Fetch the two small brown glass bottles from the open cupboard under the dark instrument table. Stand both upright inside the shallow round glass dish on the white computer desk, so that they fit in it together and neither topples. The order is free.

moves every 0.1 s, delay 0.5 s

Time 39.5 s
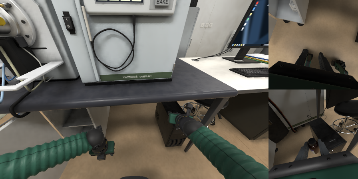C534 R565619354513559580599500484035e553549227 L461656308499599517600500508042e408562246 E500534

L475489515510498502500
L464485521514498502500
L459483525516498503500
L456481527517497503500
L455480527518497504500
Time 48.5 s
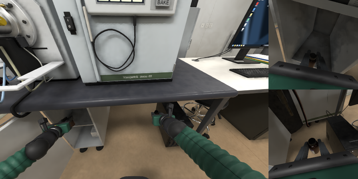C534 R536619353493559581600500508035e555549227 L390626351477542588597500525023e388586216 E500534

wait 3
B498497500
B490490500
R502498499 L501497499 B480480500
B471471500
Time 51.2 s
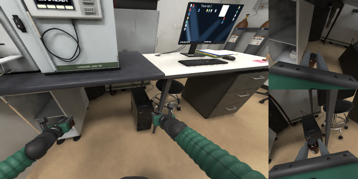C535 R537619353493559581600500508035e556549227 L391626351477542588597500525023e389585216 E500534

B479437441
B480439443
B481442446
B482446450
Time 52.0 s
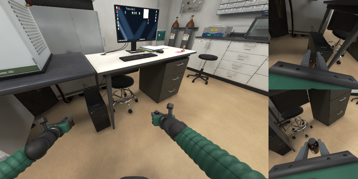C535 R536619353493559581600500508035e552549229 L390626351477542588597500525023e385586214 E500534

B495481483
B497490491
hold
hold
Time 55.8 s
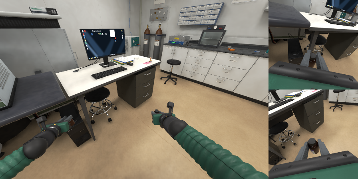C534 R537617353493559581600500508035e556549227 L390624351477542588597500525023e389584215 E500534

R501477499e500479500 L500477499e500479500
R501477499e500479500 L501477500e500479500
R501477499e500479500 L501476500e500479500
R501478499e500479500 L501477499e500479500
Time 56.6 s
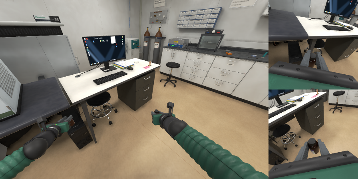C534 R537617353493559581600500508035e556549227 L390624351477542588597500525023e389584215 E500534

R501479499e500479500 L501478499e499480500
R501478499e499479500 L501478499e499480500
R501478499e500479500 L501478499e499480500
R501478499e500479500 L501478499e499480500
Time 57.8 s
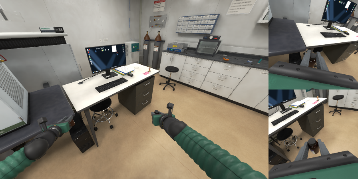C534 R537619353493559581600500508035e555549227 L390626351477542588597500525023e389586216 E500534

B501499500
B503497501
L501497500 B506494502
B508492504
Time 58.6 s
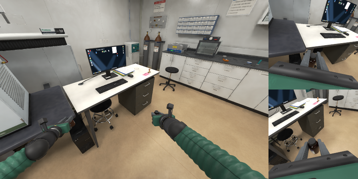C534 R537619353493559581600500508035e556549227 L390626351477542588597500525023e389586216 E500534

B520480509
B522478509
B524476510
B526474512
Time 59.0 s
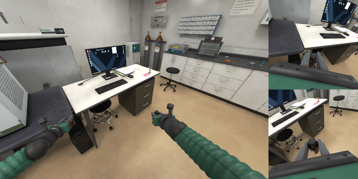C534 R537619353493559581600500508035e555549226 L390626351477542588597500525023e388586216 E500534

B529471513
B531469513
B533468514
B535466515
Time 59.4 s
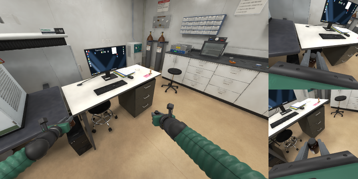C534 R537619353493559581600500508035e555549226 L390626351477542588597500525023e388586215 E500534

B536464515
B538462516
B540461517
B542459518
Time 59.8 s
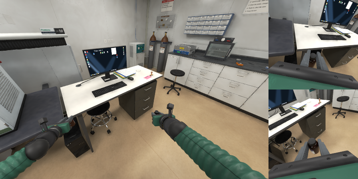C534 R537619353494559581600500508035e556549227 L390626351477542588597500525023e389586216 E500534

B543458519
B544457519
B546455519
B548454520
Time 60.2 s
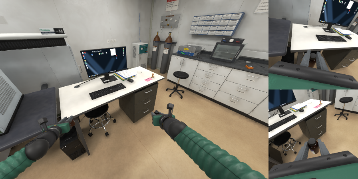C534 R537619353493559581600500508035e554549225 L390626351477542588597500525023e387586215 E500534

B548453521
B549452521
B550451521
B551451522
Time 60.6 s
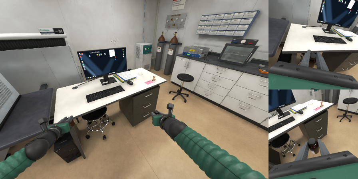C534 R537619353493559581600500508035e553549224 L390626351477542588597500525023e386586214 E500534

B552450522
B553449522
B553449522
B553449523
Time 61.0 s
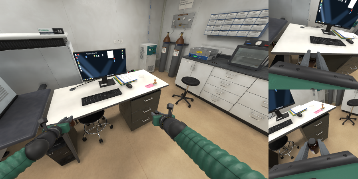C534 R537619353493559581600500508035e556549227 L390626351477542588597500525023e389586216 E500534

B553448523
B553448522
B553448522
B554448523
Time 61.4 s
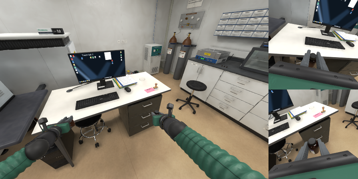C534 R537619353493559581600500508035e553549224 L390626351477542588597500525023e386586214 E500534

B554448523
B553449522
B552450522
R500498499 B551450522
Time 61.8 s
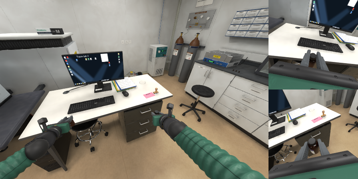C534 R537619353493559581600500508035e552549224 L390626351477542588597500525023e385586214 E500534

B551450522
B551451522
B549452521
B548453520
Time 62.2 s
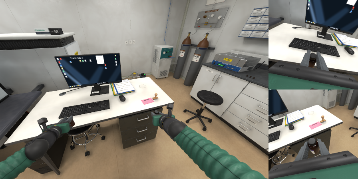C534 R536619353493559581600500508035e552549224 L390626351477542588597500525023e385586214 E500534

B547454520
B546456520
B545457519
B543458518
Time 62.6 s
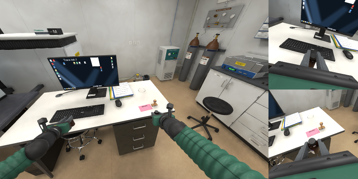C535 R536619353493559581600500508035e552549224 L390626351477542588597500525023e385586214 E500534

B542459518
B540461517
B538462516
B537464516
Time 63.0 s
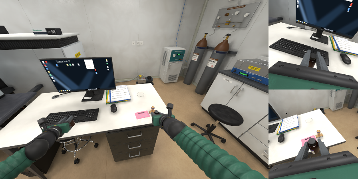C534 R536619353493559581600500508035e552549224 L390626351477542588597500525023e385586214 E500534

B535466515
B533468514
B531469513
B528471512
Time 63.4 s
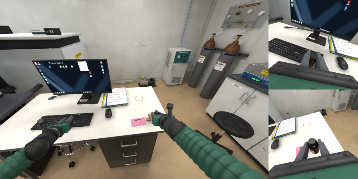C535 R536619353493559581600500508035e553549225 L390626351477542588597500525023e386586214 E500534

B526474512
B525476511
B523478509
B520480508
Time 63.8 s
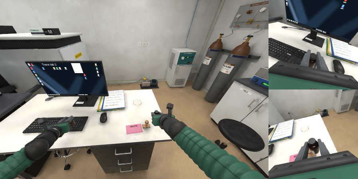C535 R536619353493559581600500508035e553549225 L390626351477542588597500525023e386586214 E500534

B517482508
B515485507
B513487506
B511489504
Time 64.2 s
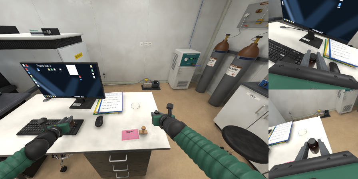C534 R536619353493559581600500508035e554549226 L390626351477542588597500525023e387586215 E500534

B508492503
B506495503
B503497502
hold
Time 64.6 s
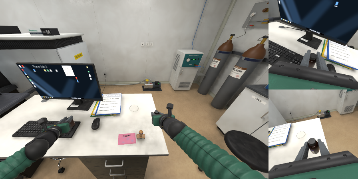C534 R536619353493559581600500508035e554549226 L390626351477542588597500525023e387586215 E500534

hold
hold
hold
hold
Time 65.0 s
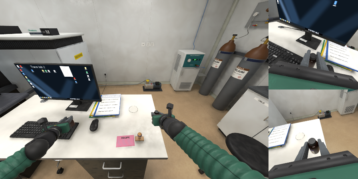C534 R536619353493559581600500508035e555549227 L390626351477542588597500525023e388586216 E500534

hold
R494503510500499500500 L515497504500504500500
R486508522500498500500 L530497510500508500500
R481512532500497500500 L542497515500511500500
R478513537501496501500 L549497517500513500500
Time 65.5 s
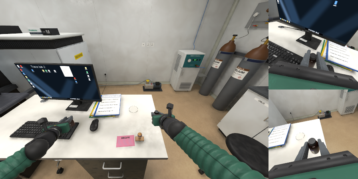C534 R536619353493559581600500508035e555549227 L390626351477542588597500525023e388586216 E500534

R476513539501496501500 L552496517500514500500e499494523
R476514540501496500500 L553495517500515500500e500493525
R475514540501496500500 L553495517501515500500e500495527
R476514540501496500500 L553496516501515500500
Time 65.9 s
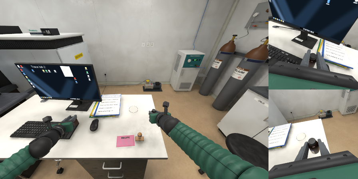C534 R532622360492559580599500510035e552549233 L398626354484542589598500518023e388585218 E500534

R477517539 L552497516500514500500
R478520537501498501500 L553495516500514500500
R480522535 L553496516500515500500
R482524531501499500500 L551496515501515500500
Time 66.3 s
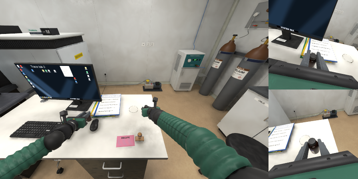C535 R521629377487559580599500516035e545550253 L420625362502543590600500497023e387583228 E500534

R485521525 L550495515501514500500e512492532
R489515518 L547495514500513500500e517489531
R495507509 L540496510500510500500e516490525
L530496507501508500500
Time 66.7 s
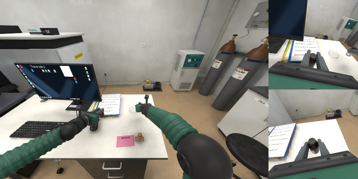C535 R511638393484559579598500520035e537558270 L442624369521543588597500477023e389581241 E500534

L516496503
hold
hold
hold
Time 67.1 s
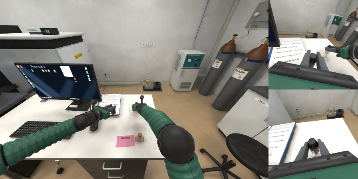C535 R505647403484559579598500520035e530567282 L463623376539543582590500457023e394577255 E500534

hold
hold
L501499499
L502500498
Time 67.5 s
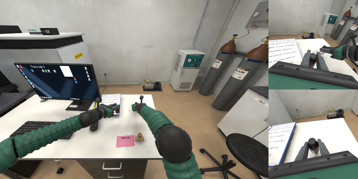C535 R505647403484559579598500520035e528567282 L469623377543542580588500453023e397575260 E500534

hold
L501498499
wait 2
R499505506
R497511513
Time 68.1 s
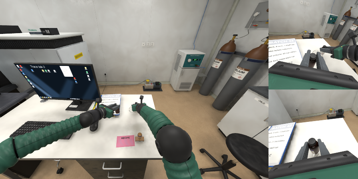C535 R505647403484559579598500520035e528567282 L469623377543542580588500453023e397576260 E500534

R498514512
R498512505500500501500
R499510501
R500508499
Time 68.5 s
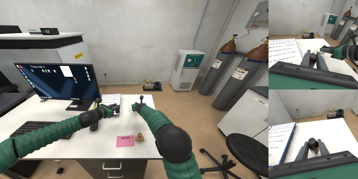C535 R505647404484559579598500520035e528567282 L469623377543542580588500453023e397576260 E500534

R501505499
hold
hold
hold
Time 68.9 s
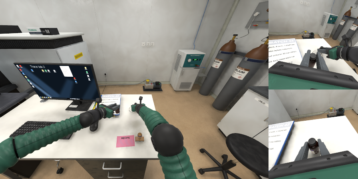C535 R504654408484559579598501520035e527572287 L469623377543542580588500453023e397576260 E500534

hold
R501498499500500500518
hold
hold
hold
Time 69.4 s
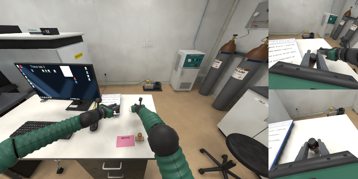C535 R504656408483559579598500520035e524574288 L469623377543542580588500453023e397576260 E500534

hold
Re504500502
hold
Re507500503
hold
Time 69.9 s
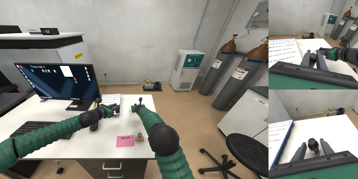C535 R504656408484559579598500520053e524574288 L469623377543542580588500453023e397576260 E500534

Re506500503
R500499498
Re505500503
R501497497
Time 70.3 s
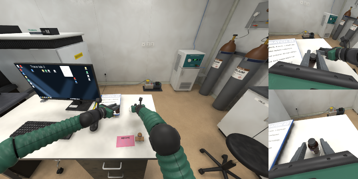C535 R504656408484559579598500520053e525574288 L469623377543542580588500453023e397576260 E500534

R503488489
R505480480
R507474475
R511474473 L503498500
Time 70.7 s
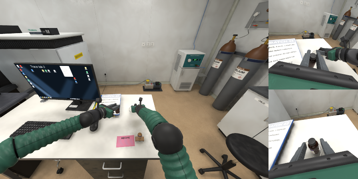C535 R504656408484559579598500520053e527573289 L469623377543542580588500453023e397576260 E500534

R518475472 L510501508
R526476472 L518503517
R532478472 L526506525500500500500
R536480472 L529509529
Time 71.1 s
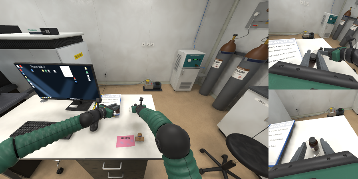C535 R505651402484559579598500520053e529569285 L469623377543542580588500453023e397576260 E500534

R535482473 L528514528500500500500
R533483475 L526518526
R527485479 L524521524
R521488484 L523523522
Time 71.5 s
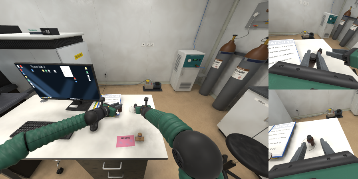C535 R514641391484558580598500520053e536559273 L474625383543542580588500453023e397579266 E500534

R513493491 L519520518
L514515513
R500498499 L507508507
hold
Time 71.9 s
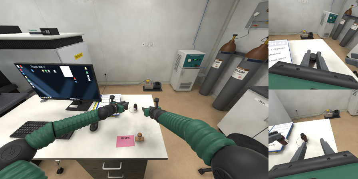C535 R527633380484558580598500520053e549553261 L485632395543543579588500452023e402587283 E500534

hold
hold
L501498499
hold
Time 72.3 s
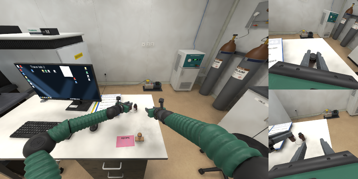C535 R531632376484559579598500520053e554551256 L493641402543543580588500452023e407597294 E500534

hold
L500497499
hold
hold
hold
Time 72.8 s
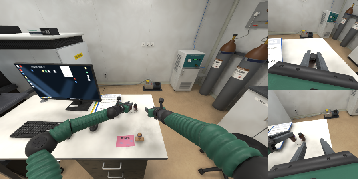C535 R531632376484559579598500520053e554551256 L493641402543542580588500452023e408598295 E500534

L504505505
L507511510
L506513508
L504511503
L501510500
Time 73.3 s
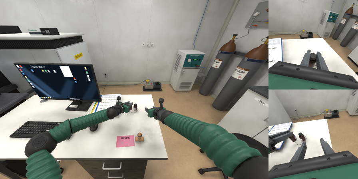C535 R531632377484559579598500520053e555551256 L493641402543542580588500452023e408598295 E500534

L500509499
L500505499
hold
hold
